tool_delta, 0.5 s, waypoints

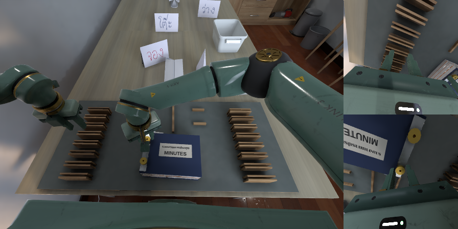R -93 485 217, 0 100 1, -87 0 -49, 30. L -347 453 253, 0 100 1, 99 0 13, 36. Base. Head 2 56. Camera 1343, 0 83 56, 100 0 0

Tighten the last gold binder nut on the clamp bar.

R500500500500500488470 L500500500 B500500500
